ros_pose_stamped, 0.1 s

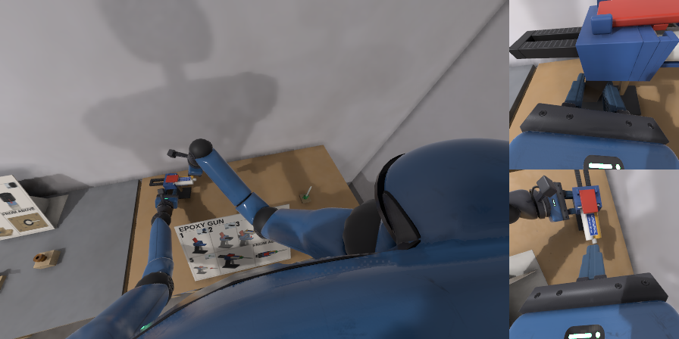R 609 48 248, 36 30 -88, 91 -32 27, 0. L 685 198 59, 90 -16 -41, -28 -92 -27, 34. Base. Camera 97 -28 903, 52 -22 -82, -39 -92 0
right_pose: {position: {x: 0.6089, y: 0.0483, z: 0.2476}, orientation: {x: -0.775, y: -0.585, z: -0.241, w: 0.009}}
right_gripper: {position: 0.0000}
left_pose: {position: {x: 0.6849, y: 0.1982, z: 0.0594}, orientation: {x: -0.815, y: 0.197, z: -0.544, w: 0.034}}
left_gripper: {position: 0.0343}
base: {forward: 0.0000, left: 0.0000, turn_left: 0.000}

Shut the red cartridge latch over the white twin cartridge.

right_pose: {position: {x: 0.5913, y: 0.0188, z: 0.2581}, orientation: {x: -0.737, y: -0.638, z: -0.224, w: -0.020}}
right_gripper: {position: 0.0014}
left_pose: {position: {x: 0.6846, y: 0.1981, z: 0.0600}, orientation: {x: -0.815, y: 0.197, z: -0.544, w: 0.033}}
left_gripper: {position: 0.0012}
